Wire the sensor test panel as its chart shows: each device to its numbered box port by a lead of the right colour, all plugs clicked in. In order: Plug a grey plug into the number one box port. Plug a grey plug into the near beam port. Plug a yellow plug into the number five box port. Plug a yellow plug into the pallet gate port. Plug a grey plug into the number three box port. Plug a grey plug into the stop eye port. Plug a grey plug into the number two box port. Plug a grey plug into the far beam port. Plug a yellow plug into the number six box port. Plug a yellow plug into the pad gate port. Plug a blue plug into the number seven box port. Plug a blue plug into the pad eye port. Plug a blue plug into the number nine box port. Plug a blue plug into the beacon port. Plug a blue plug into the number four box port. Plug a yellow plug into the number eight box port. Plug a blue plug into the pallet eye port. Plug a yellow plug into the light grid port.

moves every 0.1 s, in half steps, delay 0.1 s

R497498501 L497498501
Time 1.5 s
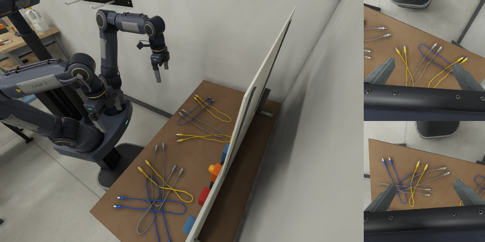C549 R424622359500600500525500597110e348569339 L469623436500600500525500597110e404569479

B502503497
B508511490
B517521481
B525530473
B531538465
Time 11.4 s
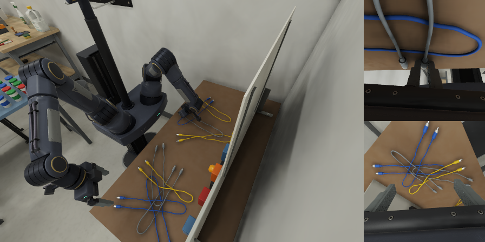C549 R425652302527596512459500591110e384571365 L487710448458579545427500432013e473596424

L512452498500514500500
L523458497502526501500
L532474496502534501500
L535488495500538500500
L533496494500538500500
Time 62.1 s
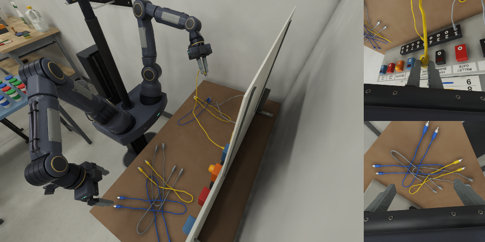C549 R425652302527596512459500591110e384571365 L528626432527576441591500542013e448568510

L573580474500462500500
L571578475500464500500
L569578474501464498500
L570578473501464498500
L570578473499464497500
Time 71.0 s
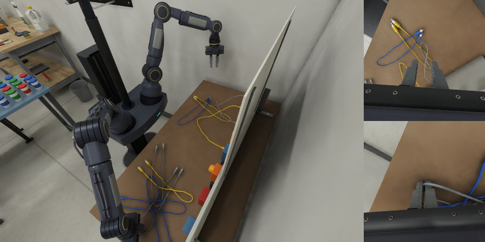C549 R446713273514599502490500600003e420606331 L545653497501596471600500504025e469574513

R501482507
R503462514501500498500
R506440526500500496500
R507426540500500494500
R512414550500500494500
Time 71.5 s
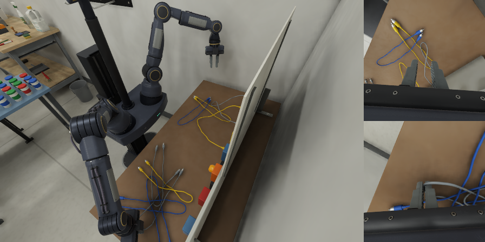C549 R448702279517599501491500600003e417596337 L545653497501596471600500504025e469574513

R511414557502500494500
R512412559502500494500
R512414559502500494500
R514414560501500492500e467448558
R512416559
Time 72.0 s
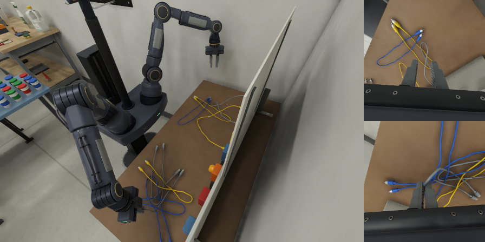C549 R451681293522598502491500600003e408579352 L545653497501596471600500504025e469574513

R512414559502498494500
R511412557502498494500
R513408553501500492500
R509410545501500492500
R507410535502500494500
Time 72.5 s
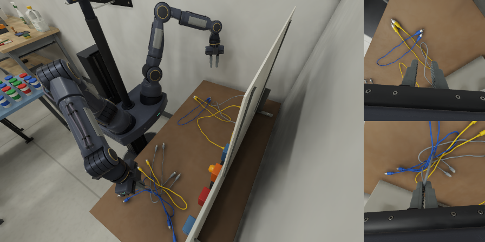C549 R455656308528596502491500600003e393570366 L545653497501596471600500504025e469574513

R505414524502500494500
R503422514500500494500
R499430508500500494500
R498434504502500494500
R499430502502498494500
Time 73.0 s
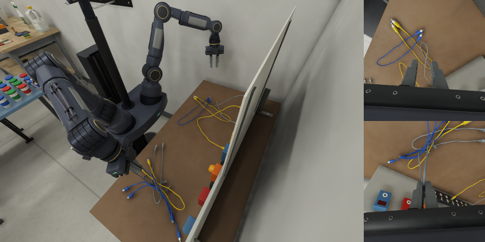C549 R456635313533594503491500600003e385569370 L545653497501596471600500504025e469574513

R499424502500500494500
R498416499500500494500
R498414499500500494500
R498418499500500494500
R497434501
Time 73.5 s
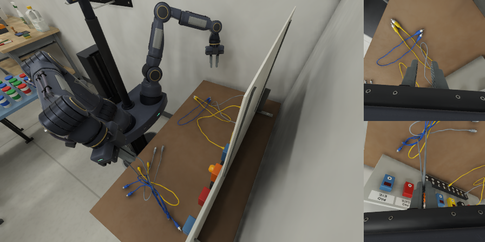C549 R456613313538592504491500600003e384569370 L545653497501596471600500504025e469574513

R497462501502500496500
R499522502
R497562501
R496512498
R496448498
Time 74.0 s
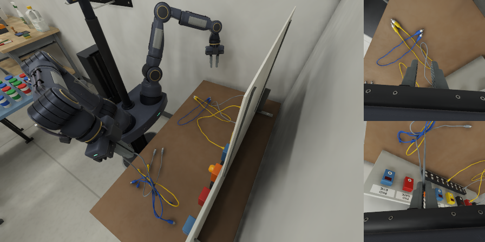C549 R456613313540591505491499600003e383569370 L545653497501596471600500504025e469574513

R499484502
R498550504
R497510501
R497442501
R497444501
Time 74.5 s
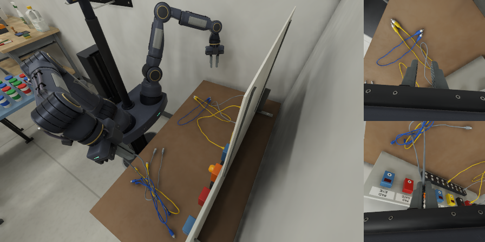C549 R456610313541591504491499600003e384569370 L545653497501596471600500504025e469574513

R499480502
hold
R497500501
hold
hold
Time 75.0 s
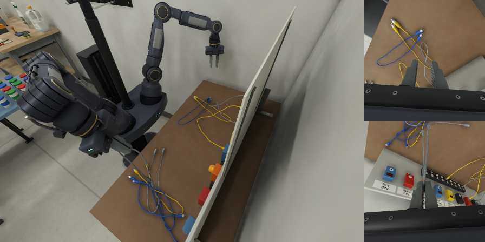C549 R456605313540591504490499600003e385569370 L545653497501596471600500504025e469574513

hold
hold
hold
hold
R497494501
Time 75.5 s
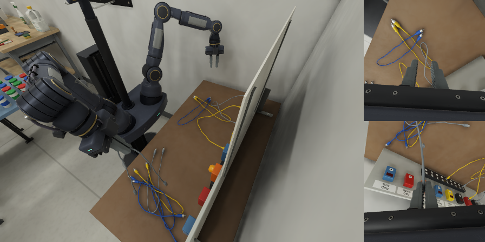C549 R456605313540591504491499600003e385569370 L545653497501596471600500504025e469574513

R497474503
R497454503498498499500
R497452503
R497464501
R497480501
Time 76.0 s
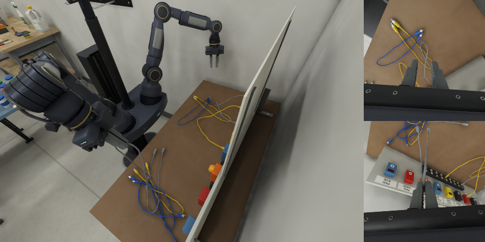C549 R456596313541591504490500599003e387569369 L545653497501596471600500504025e469574513

hold
hold
hold
hold
hold
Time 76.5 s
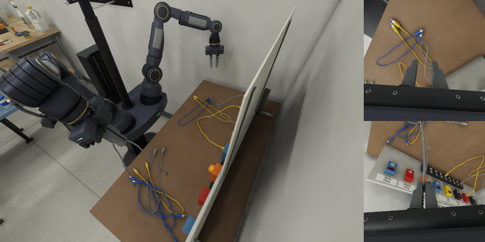C549 R456595313541591504490500599003e387569369 L545653497501596471600500504025e469574513

hold
hold
hold
hold
hold
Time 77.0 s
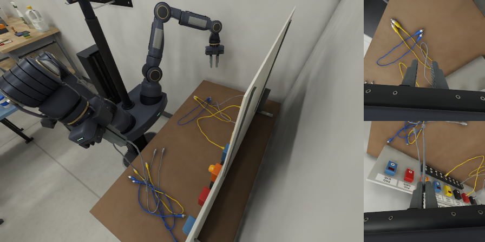C549 R456595313541591504490500599003e387569369 L545653497501596471600500504025e469574513

hold
hold
hold
hold
hold
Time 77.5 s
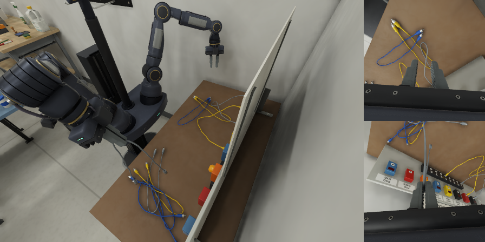C549 R456595313541591504490500599003e387569369 L545653497501596471600500504025e469574513

hold
hold
hold
hold
hold
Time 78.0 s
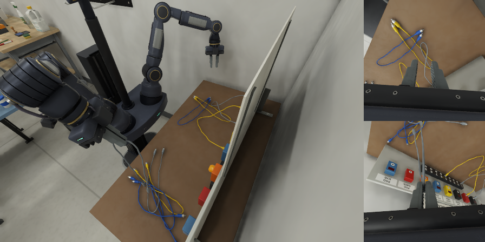C549 R456595313541591504490500599003e387569369 L545653497501596471600500504025e469574513

hold
hold
hold
hold
hold
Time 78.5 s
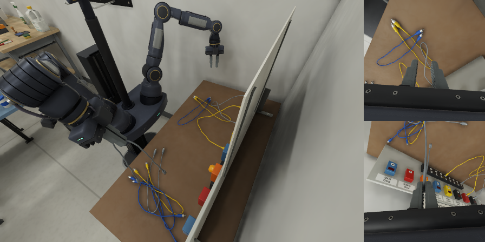C549 R456595313541591504490500599003e387569369 L545653497501596471600500504025e469574513

hold
hold
hold
hold
hold
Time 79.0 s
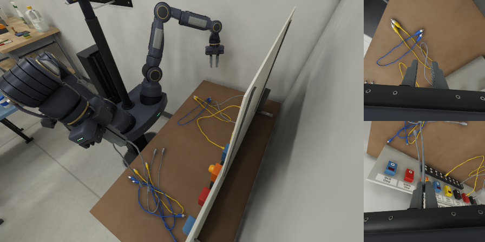C549 R456595313541591504490500599003e387569369 L545653497501596471600500504025e469574513

hold
hold
hold
hold
hold
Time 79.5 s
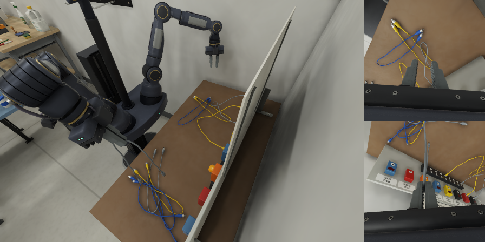C549 R456595313541591504490500599003e387569369 L545653497501596471600500504025e469574513

hold
hold
hold
hold
hold
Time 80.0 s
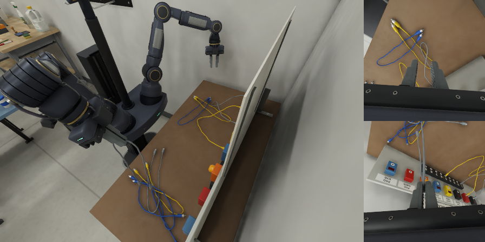C549 R456595313541591504490500599003e387569369 L545653497501596471600500504025e469574513

hold
hold
hold
hold
hold
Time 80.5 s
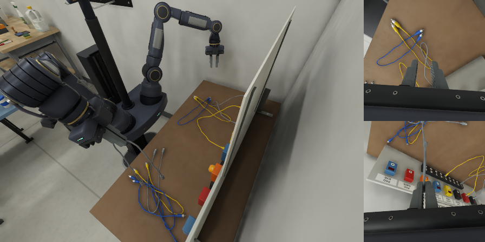C549 R456595313541591504490500599003e387569369 L545653497501596471600500504025e469574513

hold
hold
hold
hold
hold
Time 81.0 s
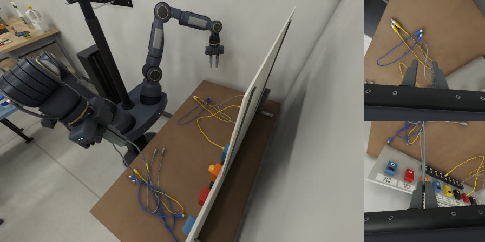C549 R456595313541591504490500599003e387569369 L545653497501596471600500504025e469574513

hold
hold
hold
hold
hold
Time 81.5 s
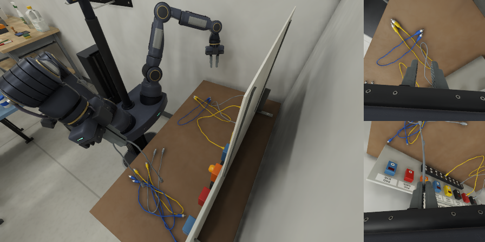C549 R456595313541591504490500599003e387569369 L545653497501596471600500504025e469574513

hold
hold
hold
hold
hold
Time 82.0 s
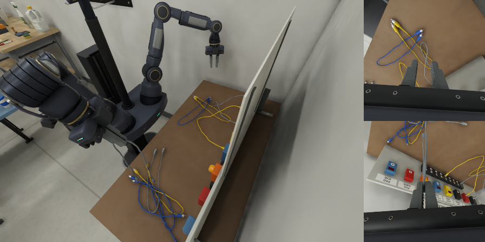C549 R456595313541591504490500599003e387569369 L545653497501596471600500504025e469574513

hold
hold
hold
hold
hold
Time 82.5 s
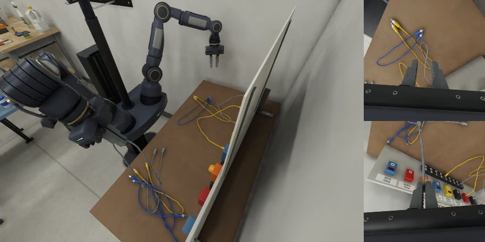C549 R456595313541591504490500599003e387569369 L545653497501596471600500504025e469574513

hold
hold
hold
hold
hold
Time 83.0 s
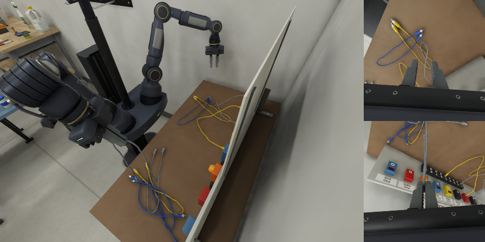C549 R456595313541591504490500599003e387569369 L545653497501596471600500504025e469574513

hold
hold
hold
hold
hold
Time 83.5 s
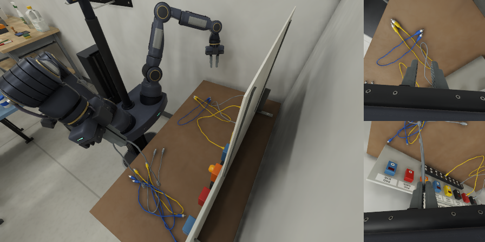C549 R456595313541591504490500599003e387569369 L545653497501596471600500504025e469574513

hold
hold
hold
hold
hold
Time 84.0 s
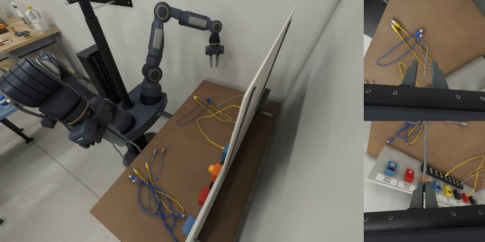C549 R456595313541591504490500599003e387569369 L545653497501596471600500504025e469574513

hold
hold
hold
hold
hold
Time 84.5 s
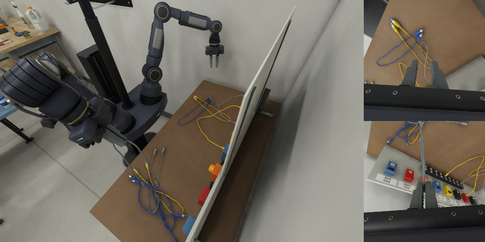C549 R456595313541591504490500599003e387569369 L545653497501596471600500504025e469574513

hold
hold
hold
hold
hold
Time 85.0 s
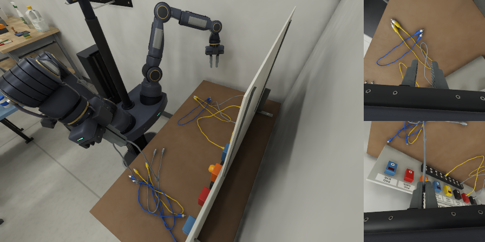C549 R456595313541591504490500599003e387569369 L545653497501596471600500504025e469574513

hold
hold
hold
hold
hold
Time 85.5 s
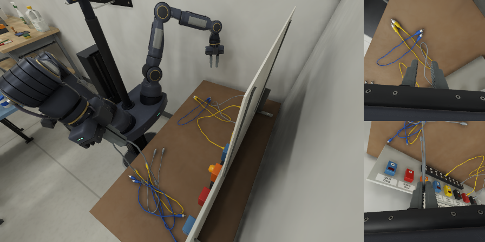C549 R456595313541591504490500599003e387569369 L545653497501596471600500504025e469574513

hold
hold
hold
hold
hold
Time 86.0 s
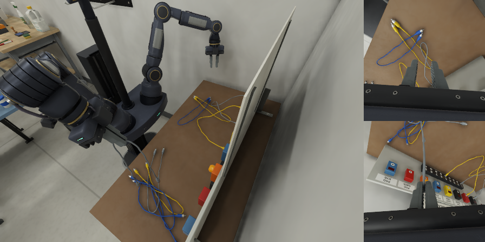C549 R456595313541591504490500599003e387569369 L545653497501596471600500504025e469574513

hold
hold
hold
hold
hold
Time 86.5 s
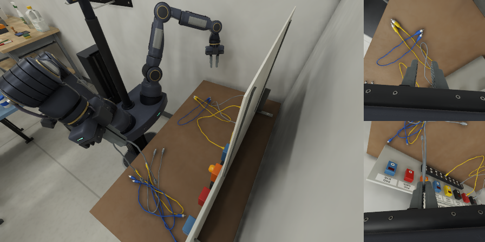C549 R456595313541591504490500599003e387569369 L545653497501596471600500504025e469574513

hold
hold
hold
hold
hold
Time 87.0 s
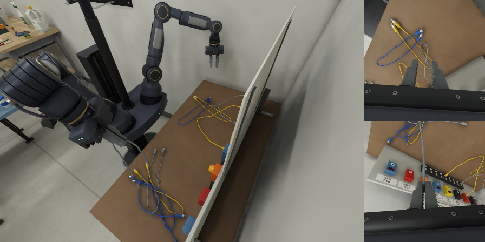C549 R456595313541591504490500599003e387569369 L545653497501596471600500504025e469574513

hold
hold
hold
hold
hold
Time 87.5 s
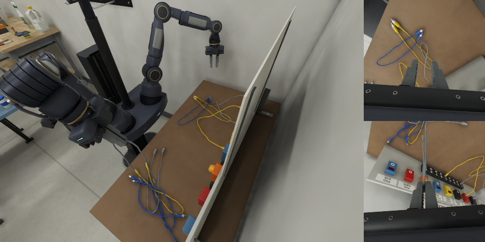C549 R456595313541591504490500599003e387569369 L545653497501596471600500504025e469574513

hold
hold
hold
hold
hold
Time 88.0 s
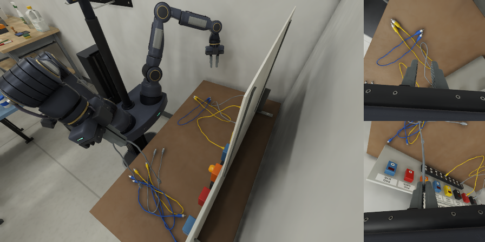C549 R456595313541591504490500599003e387569369 L545653497501596471600500504025e469574513

hold
R504500512500502500500
R512504529500504500500
R519508547499506502500
R524510562499506502500
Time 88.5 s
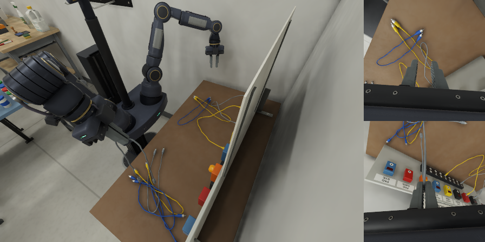C549 R459597319540592503492500600003e384568371 L545653497501596471600500504025e469574513

R530514573499508502500
R538516587501510503500
R541518595501512503500
R541518595501512503500
R542518597499512502500
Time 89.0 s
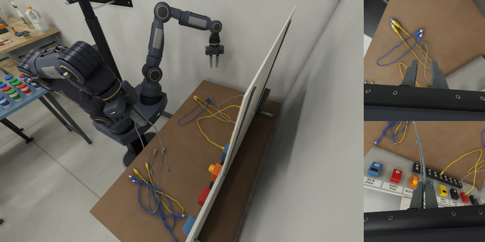C549 R468601340538593499501500600003e378568373 L545653497501596471600500504025e469574513

R541518595500512500500
R539518594502510501500
R541518595501510503500 L497498501
R541518595501512503500
R542518597501512503500e542490519
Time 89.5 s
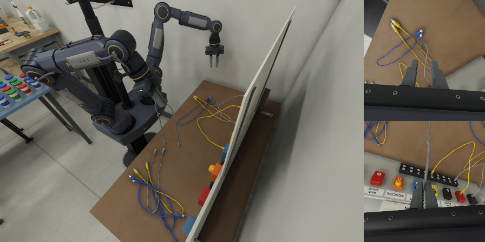C549 R482607369535593495514501599003e384567374 L545653497501596471600500504025e469574513

R540518592501512503500
R539520594502512501500
R540522597502512501500
R538522591500510500500
R535524584501508498500
